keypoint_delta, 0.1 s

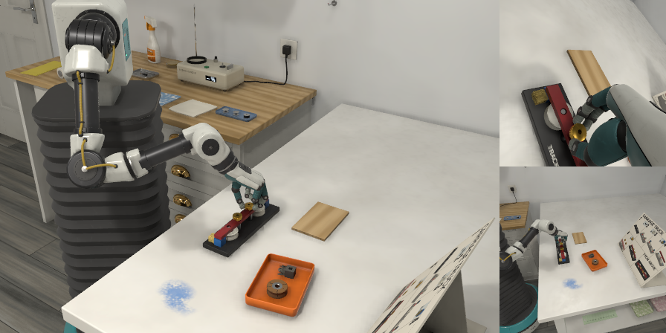R 3 760 1207, 0 100 0, 100 0 8, 18, tips 15 29 124, 24 62 125, 6 62 125, -10 43 56, -22 42 51. Base. Camera 825, 0 47 88, 100 -1 0

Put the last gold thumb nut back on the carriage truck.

R500500500515501503485501498t502519494i498491497m499489496r500500499l501499501 B500500500
